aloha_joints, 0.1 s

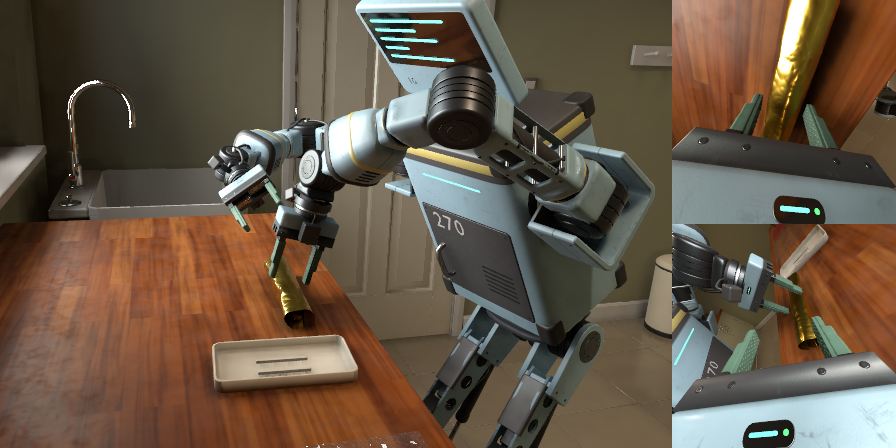R joints 114 76 -91 108 -21 55 -46, 466 -236 126, 7 95 -31, 78 -24 -57, 75. L joints 151 -2 -121 96 -72 52 -18, 484 -69 53, 26 -10 -96, -92 26 -28, 58. Torso joints 394. Camera 1014 936 495, -51 -81 -29, -85 52 4
[2.636, -0.033, -2.118, 1.677, -1.258, 0.907, -0.309, 0.52, 1.982, 1.327, -1.590, 1.876, -0.374, 0.952, -0.800, 0.68, 0.394]

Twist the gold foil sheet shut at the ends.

[2.633, -0.044, -2.118, 1.699, -1.334, 0.907, -0.243, 0.52, 1.940, 1.363, -1.575, 1.893, -0.286, 0.917, -0.863, 0.68, 0.395]
